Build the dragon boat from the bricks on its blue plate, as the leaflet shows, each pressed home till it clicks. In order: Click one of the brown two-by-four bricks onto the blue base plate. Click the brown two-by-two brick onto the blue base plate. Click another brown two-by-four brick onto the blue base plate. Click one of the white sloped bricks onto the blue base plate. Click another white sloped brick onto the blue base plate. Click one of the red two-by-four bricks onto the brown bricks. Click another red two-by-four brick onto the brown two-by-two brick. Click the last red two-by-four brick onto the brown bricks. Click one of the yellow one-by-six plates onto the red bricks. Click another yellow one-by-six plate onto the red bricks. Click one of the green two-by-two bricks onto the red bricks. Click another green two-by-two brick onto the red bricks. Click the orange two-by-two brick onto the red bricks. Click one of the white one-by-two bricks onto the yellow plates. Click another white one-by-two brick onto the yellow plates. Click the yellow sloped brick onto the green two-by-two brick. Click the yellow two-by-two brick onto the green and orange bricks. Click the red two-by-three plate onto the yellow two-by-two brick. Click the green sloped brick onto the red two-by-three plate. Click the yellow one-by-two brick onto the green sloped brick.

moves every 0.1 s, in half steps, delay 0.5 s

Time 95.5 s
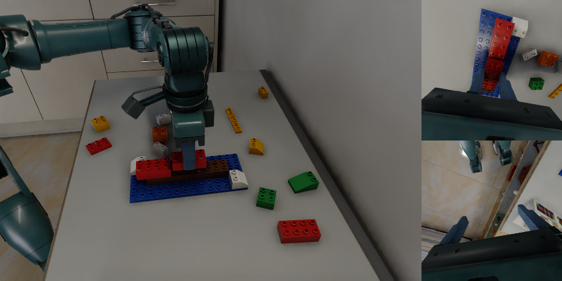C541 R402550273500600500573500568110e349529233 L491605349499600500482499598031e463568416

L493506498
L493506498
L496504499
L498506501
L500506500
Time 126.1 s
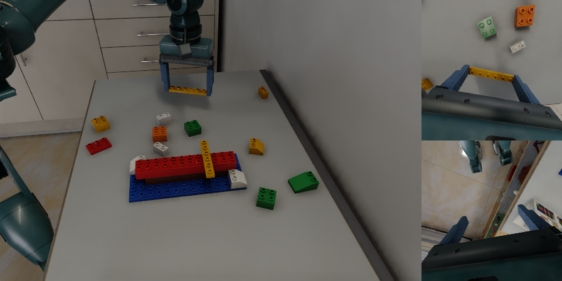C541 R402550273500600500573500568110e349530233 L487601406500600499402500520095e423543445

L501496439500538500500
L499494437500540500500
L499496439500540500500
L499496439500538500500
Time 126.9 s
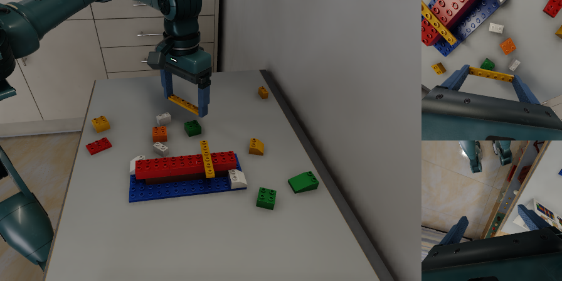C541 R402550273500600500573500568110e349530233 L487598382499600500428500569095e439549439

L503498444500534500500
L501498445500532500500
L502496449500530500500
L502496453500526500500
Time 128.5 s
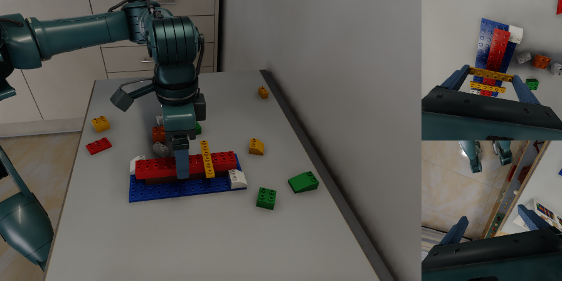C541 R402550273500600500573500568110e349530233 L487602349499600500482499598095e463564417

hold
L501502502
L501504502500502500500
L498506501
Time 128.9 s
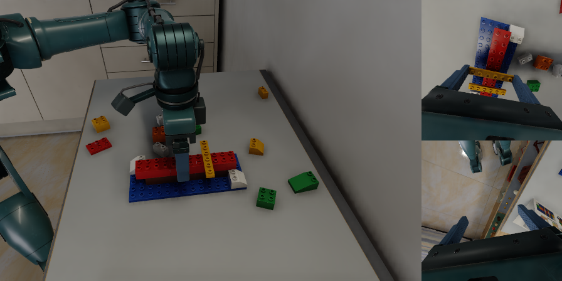C541 R402550273500600500573500568110e349530233 L487603349499600500482500598095e463564418

L498506501
L500508500
L502508499
L502510499
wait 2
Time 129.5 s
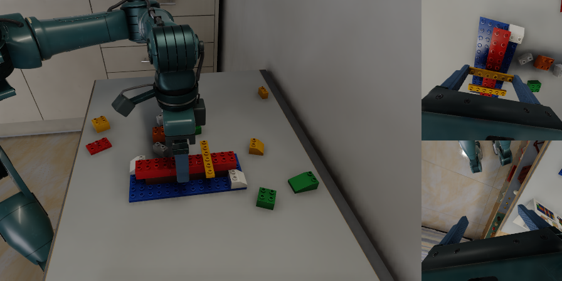C541 R402550273500600500573500568110e349530233 L487604349499600500483500598095e462564418

L500512500
L500516500
L500520500
L500522500
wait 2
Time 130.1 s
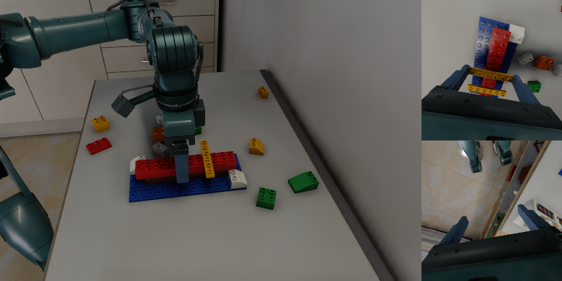C541 R402550273500600500573500568110e349530233 L487604349500600500482500598095e462564418

L500514500
L502508499
L502502499
L502498499500498500500
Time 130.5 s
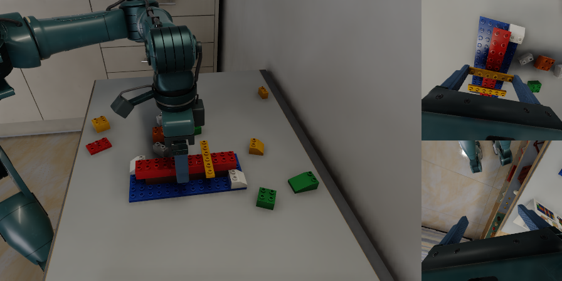C541 R402550273500600500573500568110e349530233 L487604349500600500482500598095e462564418

hold
L502500499500500500500
L500506500
L500508500
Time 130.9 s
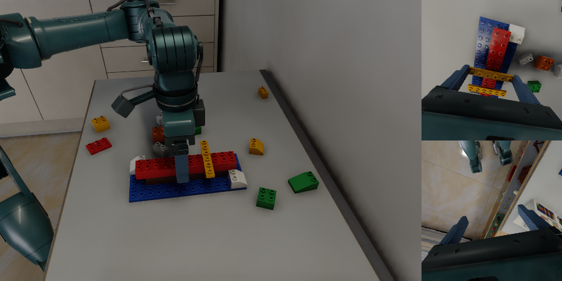C541 R402550273500600500573500568110e349530233 L487604349499600500483500598095e462564418

L500508500
hold
hold
L498506501
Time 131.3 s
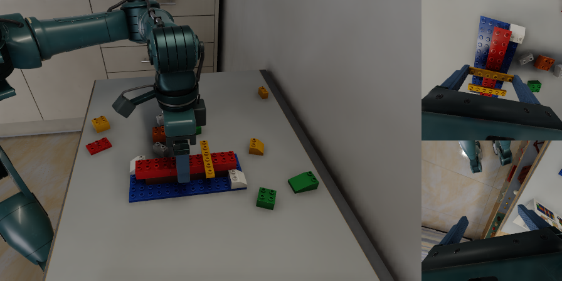C541 R402550273500600500573500568110e349529233 L488604349500600500482500598095e463564418

hold
L498504501
hold
L498504501
hold
L498504501
L498506501
hold
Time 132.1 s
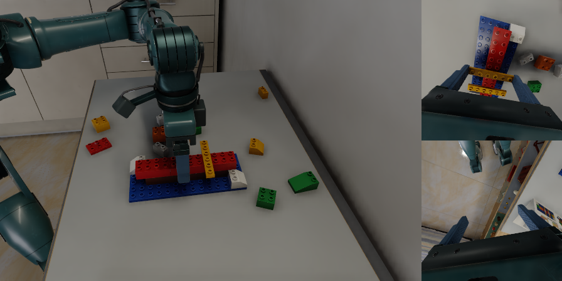C541 R402550273500600500573500568110e349530233 L487604349499600500482500598095e462564418

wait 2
L498508501
L498512501
L498512501
L498514501
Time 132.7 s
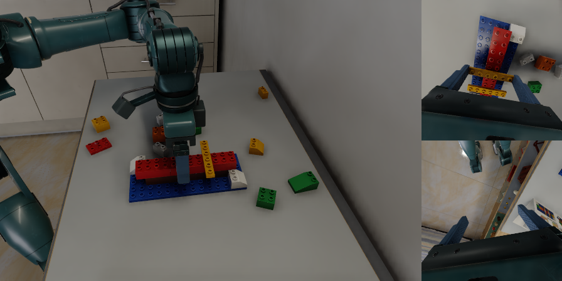C541 R402550273500600500573500568110e349530233 L487605349500600500482500598095e462564418

hold
hold
L498510501
L498504501
L498498501
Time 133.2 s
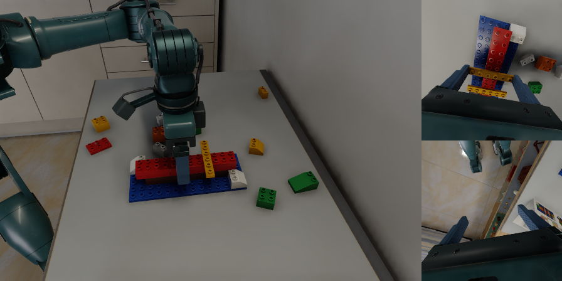C541 R402550273500600500573500568110e349529233 L487605349500600500482500598095e462564418

L498492501
hold
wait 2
L500502500
L500506500500500500515
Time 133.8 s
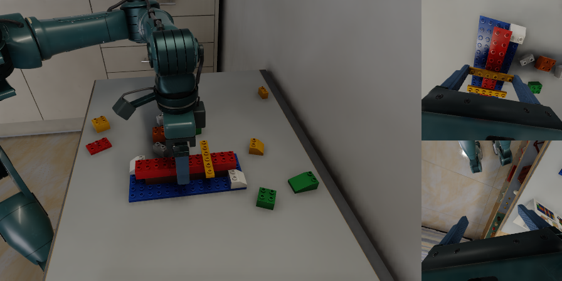C541 R402550273500600500573500568110e349530233 L487605349499600500482499598095e462564418

hold
L500502500
hold
L500498500
L500486500
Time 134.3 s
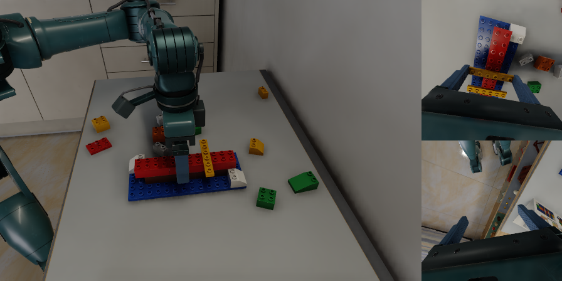C541 R402550273500600500573500568110e349529233 L487605349499600500482500598095e462564418

L500472500
L498460501
L498456501
L500470500
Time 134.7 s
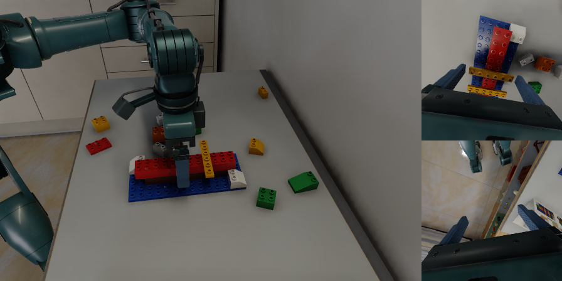C541 R402550273500600500573500568110e349530233 L487605349499600500482499598110e462564418

L500490500
hold
hold
L519500494500506500460
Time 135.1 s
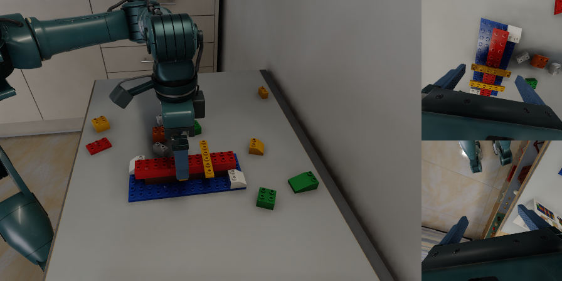C541 R402550273500600500573500568110e349530233 L487597349499600500482500598110e463564417

L540502487500512500460
L556502480500516500460
L568504476500520500460
L577504473499522498500e528512445
L585504470499522498500
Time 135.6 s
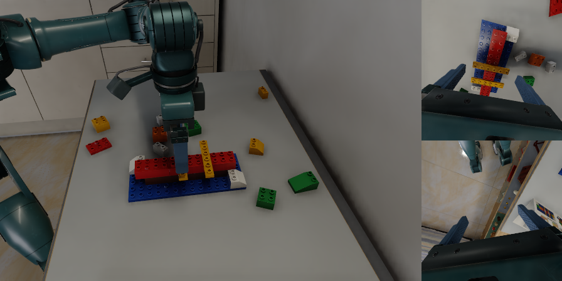C541 R402550273500600500573500568110e349530233 L487596349499600500482500598109e464564416

L589502469499522498500
L586504468502522499500
L581516472501522497500
L572528475499520498500
